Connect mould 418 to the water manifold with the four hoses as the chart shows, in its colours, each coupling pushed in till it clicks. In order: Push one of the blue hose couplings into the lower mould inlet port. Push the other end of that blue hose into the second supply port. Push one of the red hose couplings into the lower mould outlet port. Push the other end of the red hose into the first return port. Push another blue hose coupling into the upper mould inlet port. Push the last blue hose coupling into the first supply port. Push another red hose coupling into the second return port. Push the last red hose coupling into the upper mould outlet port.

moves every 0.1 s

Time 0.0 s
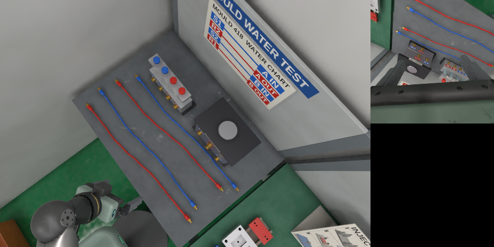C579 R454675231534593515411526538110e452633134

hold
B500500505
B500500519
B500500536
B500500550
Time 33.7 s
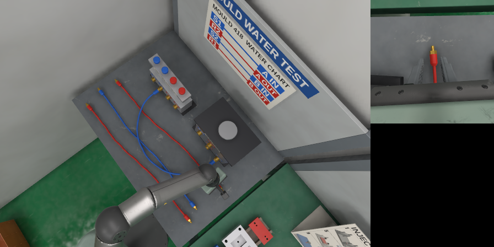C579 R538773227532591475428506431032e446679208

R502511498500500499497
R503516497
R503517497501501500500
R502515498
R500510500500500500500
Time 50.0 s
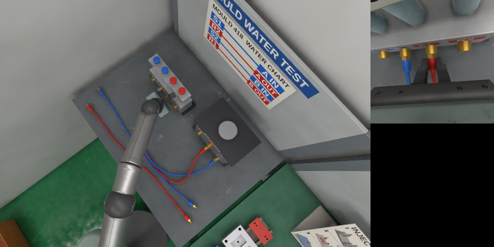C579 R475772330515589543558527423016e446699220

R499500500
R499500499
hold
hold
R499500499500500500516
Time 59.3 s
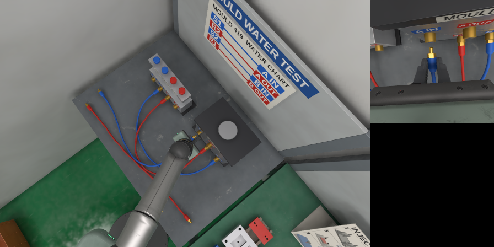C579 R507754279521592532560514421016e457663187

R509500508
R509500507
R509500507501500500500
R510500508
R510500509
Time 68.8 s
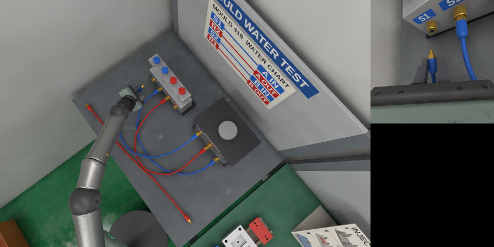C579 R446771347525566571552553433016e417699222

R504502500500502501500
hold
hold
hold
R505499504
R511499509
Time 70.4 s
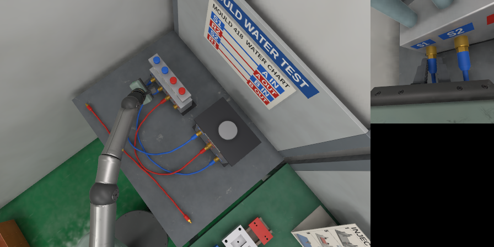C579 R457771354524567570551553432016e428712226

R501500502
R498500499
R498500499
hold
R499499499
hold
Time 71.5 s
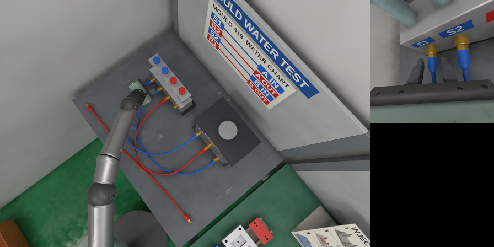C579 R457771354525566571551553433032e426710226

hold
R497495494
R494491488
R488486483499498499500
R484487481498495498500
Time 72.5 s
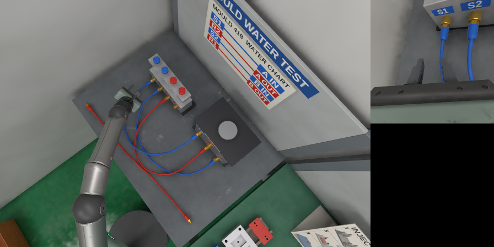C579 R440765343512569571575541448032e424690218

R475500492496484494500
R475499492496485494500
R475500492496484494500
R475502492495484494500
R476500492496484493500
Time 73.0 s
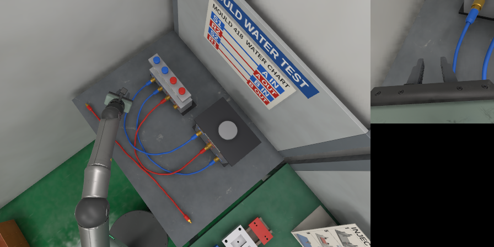C579 R426765338500574567592527471032e428686216

R474500493496484493500
R476501492496485494500
R477502492496485494500
R476501492496484494500
R476501492495484494500
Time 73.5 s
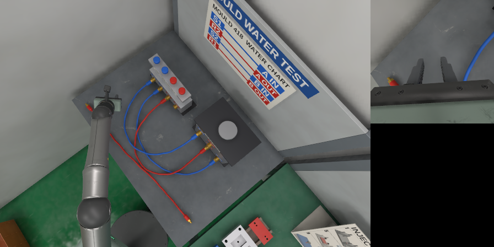C579 R412766334490580560599514499032e430686216

R476501491495484494500
R475501491496484494500
R476501491496485494500
R476503491496485494500
R477504492496484494500
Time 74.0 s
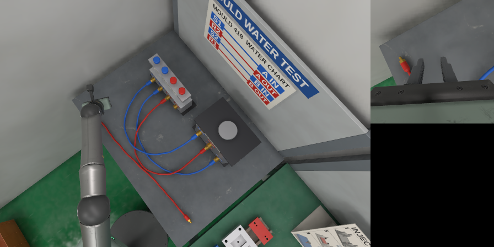C579 R398767330483586549596503528032e429688217

R478506492496484493500
R478508491496484493500
R477509491496484494500
R478509492496485494500
R479509492496485494500
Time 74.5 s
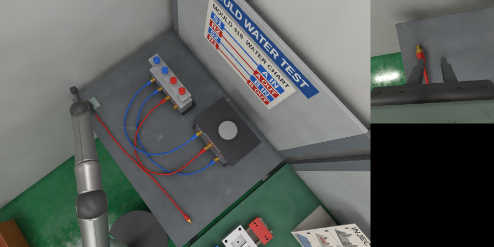C579 R386771325481591536583495555032e424694220

R481508493496486494500
R486506495497490496500
R490503496499494498500
R495501498500497499500
hold
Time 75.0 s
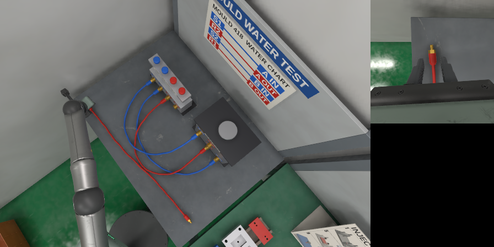C579 R380773323482593530574493567032e420698222

hold
hold
R500506502
R499512504499500500497
R498516504
R498517504
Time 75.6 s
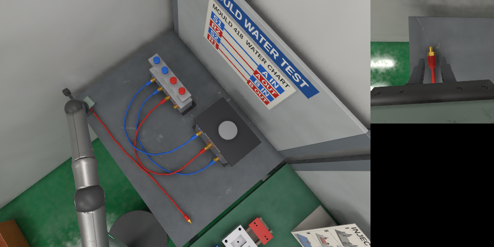C579 R380778324482594529574494567029e419702224

R499514503
R499510501
R499504500
hold
hold
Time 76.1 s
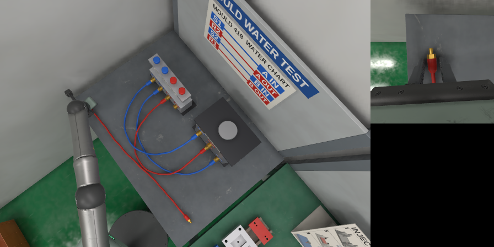C579 R379782325482594529574494567029e418705225

R500500500500499500471
hold
hold
hold
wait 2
R500498500500503500500
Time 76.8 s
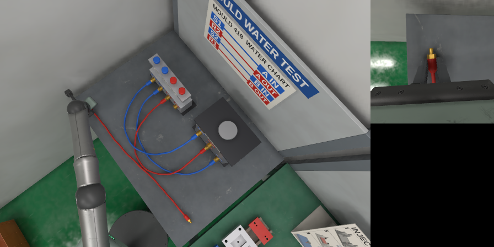C579 R379782325481594529574494567016e418706225

R501495500500505501500
R501491500501508502500
R502488501501512502500
R504487502500515503500
R508487503500518504500
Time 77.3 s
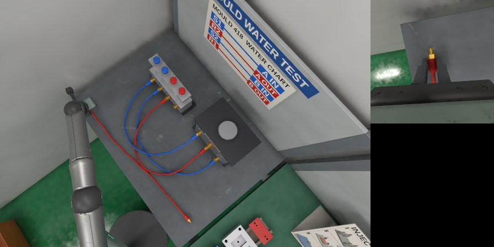C579 R381777326484593534587497549016e417700223

R513490504500518504500
R514492505501518503500
R517494505501518504500e504492498
R518494505500518504500e505495498
R518494506500518504500
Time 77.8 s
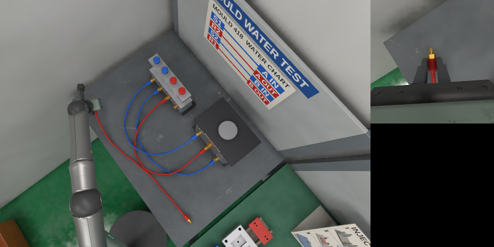C579 R389773328490592539598503519016e419696221

R517495506501518503500
R518494505501518503500
R519494504500518504500
R521492502500517504500
R524490498501516503500
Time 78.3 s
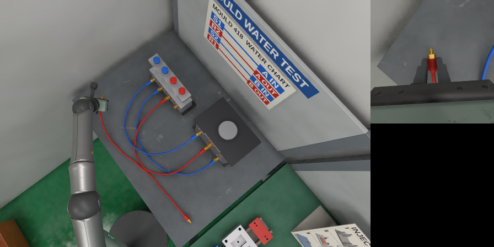C579 R401769330498591542598511482016e419693220

R530486491501515503500
R536483485500514503500
R542484482500513503500
R545488482500513503500
R549493484500512502500
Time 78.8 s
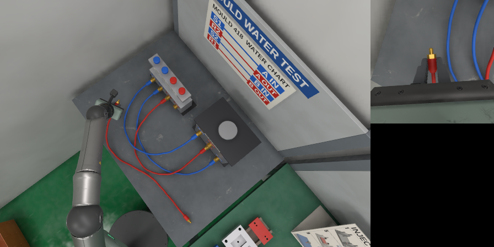C579 R423761321504590543589516457016e426679212

R551498487500512502500
R552502488500512503500
R553503489500512503500
R553504490500512502500
R552505491500512502500
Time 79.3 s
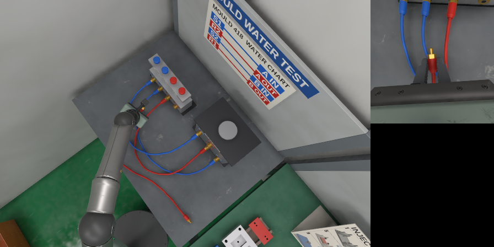C579 R452763314510590542576520438016e436675207

R551508493500512503500
R550513495500512503500
R543516499500510502500
R534516502500509501500
R524514503500507501500
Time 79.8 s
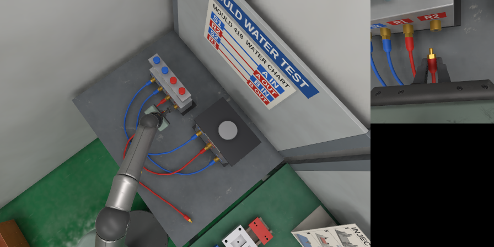C579 R475770313514591539561523424016e446680209

R514509502501504501500
R507504501
hold
hold
hold
R505500504500500499500
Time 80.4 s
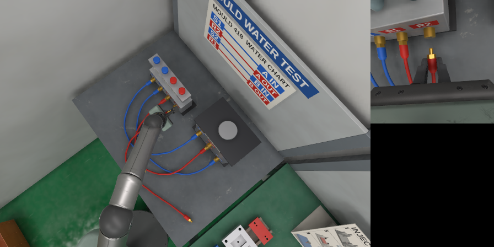C579 R478772313514591540559524423016e448683210

R509500508
R510501508
R509500507
R509500507
R509500507
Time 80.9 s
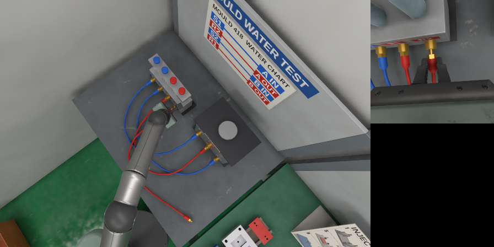C579 R482772317515591539559524423016e450688212

R511500508
R510500508
R509500508502501498500
R505500504
R502500502
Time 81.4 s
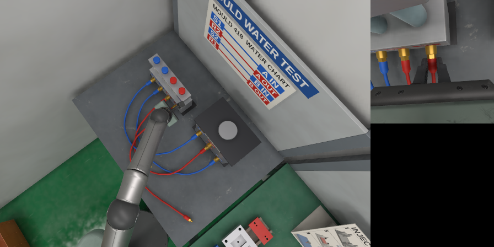C579 R484772318515591539559523422016e451690214

R499500499502500499500
R499500498
hold
hold
R500500500500500500500
hold
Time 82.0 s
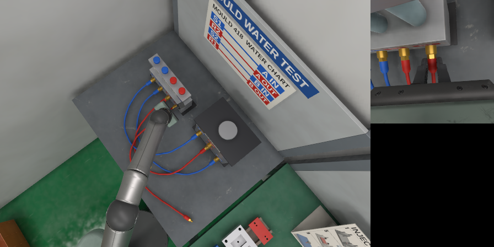C579 R484772318515590541559525423016e451689213

hold
hold
R499500500500500500515
hold
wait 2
R498493495
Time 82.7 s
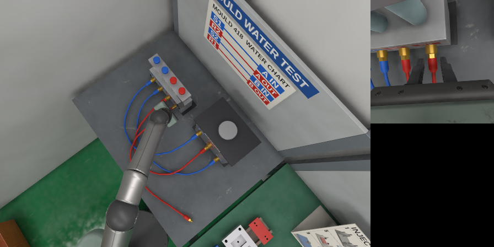C579 R484772318515590540559525423031e451689213

R495486489499501500500
R494478479499503500500
R494474470499506500500
R497474460499510500500
R498478454498513500500
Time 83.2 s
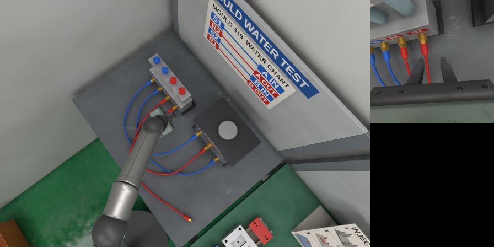C579 R481761305519591538551524418031e445672203

R499479451497514500500
R501481449497515500500
R503486449497516501500
R505492449497516501500
R508500449496515500500
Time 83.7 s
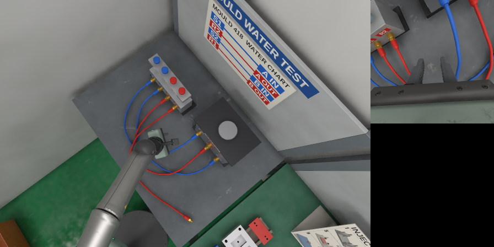C579 R481752277528592528526521406031e435656186

R511507449496515500500
R513512448497515501500
R513514448497515501500
R513514448497516500500
R513514449497515500500
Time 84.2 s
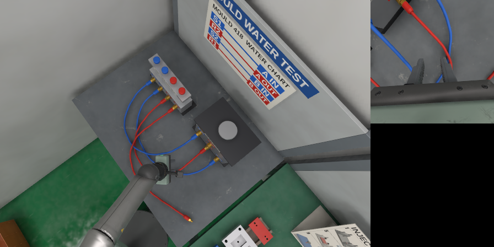C579 R487758248533593514497516401031e431650177

R513513449497515500500
R513514449497515500500
R512514450497515500500
R513514449497515500500
R513514449498515500500
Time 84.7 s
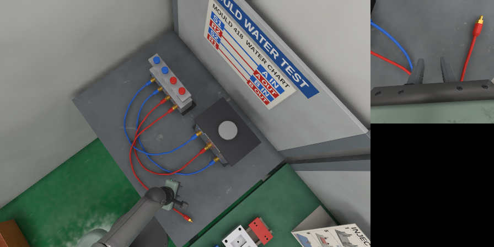C579 R493765222535594501472511405031e431647171

R513514449498515500500
R512514451497515501500
R511513456497514501500
R508510467498510500500
R505506479499506500500
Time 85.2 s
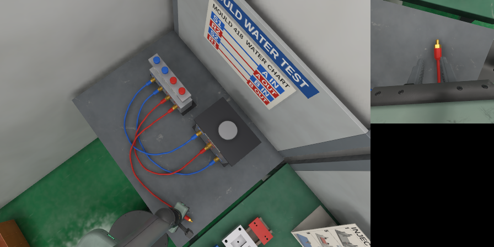C579 R500773195532594488446507416031e433647171

R502502490
R501501497
R500500500
hold
R500501500
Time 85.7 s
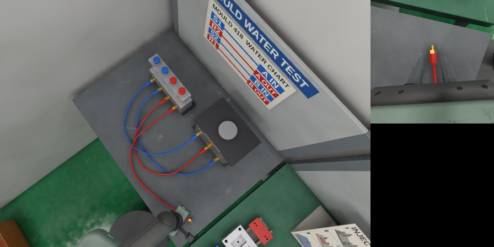C579 R500773192532594486444507417031e434647170

R502505499500501500500
R503510498
R504515498
R503518499500500499496
R502515500
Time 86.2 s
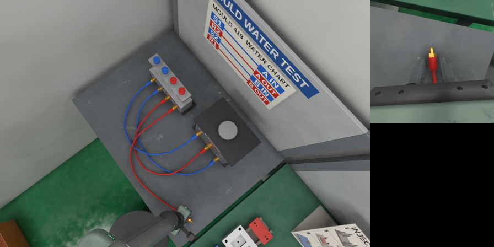C579 R502781191532594486444507418027e436651177

R501509500
R500504499
hold
R500500500
R500500500500501500472
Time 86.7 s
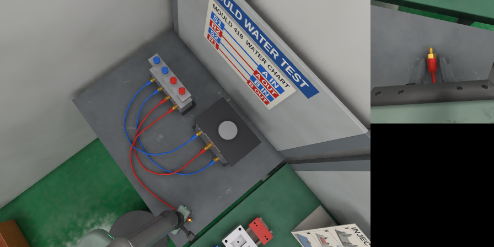C579 R502782191532594486443507418027e437652179

hold
hold
hold
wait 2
R501496501500497500500
R501491502500495500500
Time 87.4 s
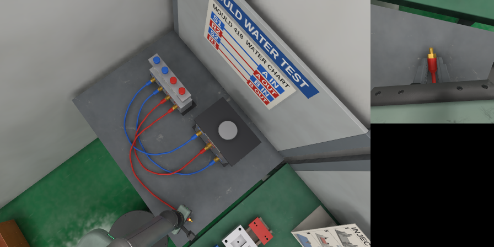C579 R502781191533594487445507417016e437652179

R501486507500492500500
R503483515500488500500
R505482524500485500500
R506484531501483500500
R506486536501482500500
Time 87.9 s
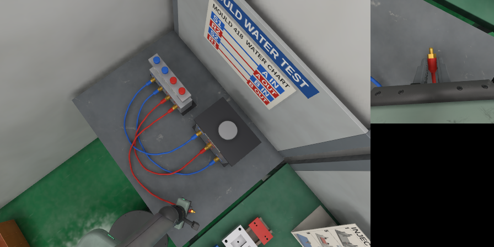C579 R504772203535594496469508405016e436648172

R507487538501482500500
R507488539501482500500
R507488539501482500500
R507488540501482499500
R507488540501482499500
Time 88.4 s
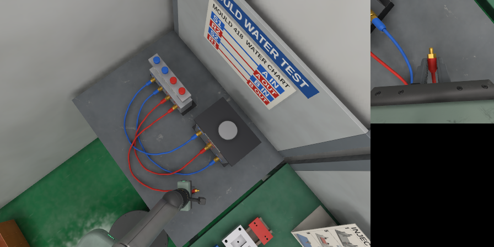C579 R508766223535593508500509400016e441649172

R506488539501482500500
R506488538501483500500
R506488539501482500500
R506488539501482500500
R507487539501482500500
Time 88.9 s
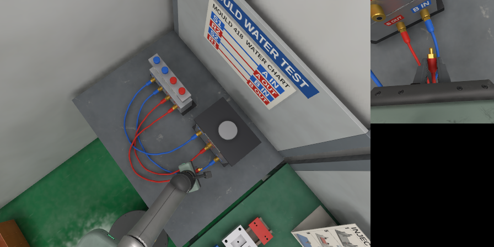C579 R513759247529593522537510408016e449652175

R506488539501482500500
R505490534501484499500
R504491529501487499500
R503493521501491500500
R503496513500494500500e510505501
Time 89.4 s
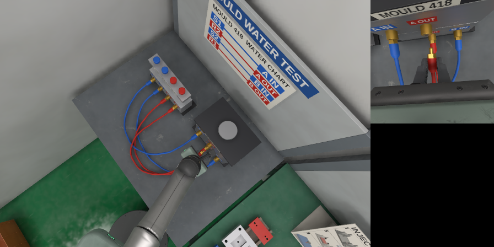C579 R515754263523593529559510420016e457657178

R501498506500497500500
hold
hold
hold
R505501503501500499500
R509501507
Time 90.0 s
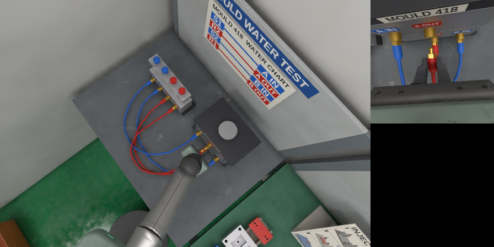C579 R516753264523592530560510421016e459658179

R510501509
R509500508
R509499507
R510500507
R511500509
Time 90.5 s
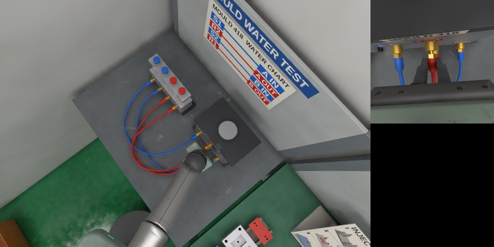C579 R521753267523593530560510421016e462662182

R510501509
R509501508
R506501505
R502501502
R499501500
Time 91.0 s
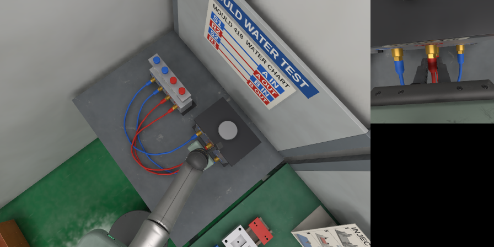C579 R522753268523593529560510421016e463663182

R499501499
hold
hold
R499500499500500500515
hold
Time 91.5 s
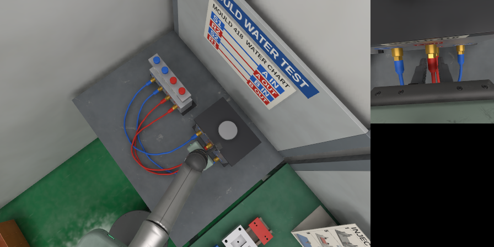C579 R522754268524592530560511421032e462662182

R500500500
hold
hold
hold
R497493497
R494485494500500500511
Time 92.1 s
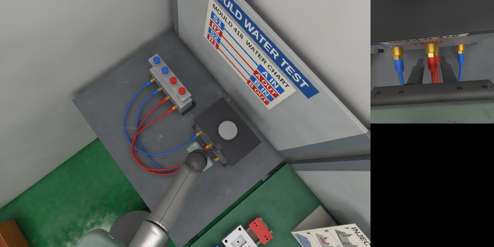C579 R521753268524592530560511421031e462661181

R488475488500499500500
R482468484499497500526
R477463481499494499500
R474464481498492499511
R473465481498492499500
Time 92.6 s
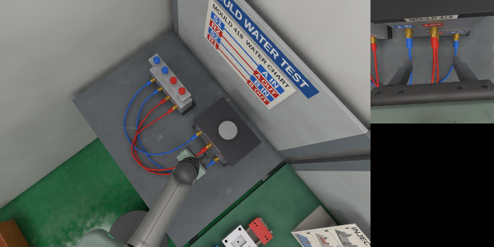C579 R512737260523592531566509425080e452651169

R475468483498492499500
R481476487498494499500
R488485492499496500500
R495493496
hold
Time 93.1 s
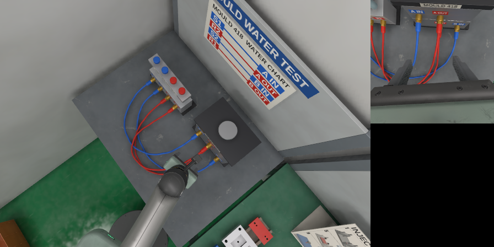C579 R501724253521593532574506433080e444645160

hold
hold
hold
hold
hold
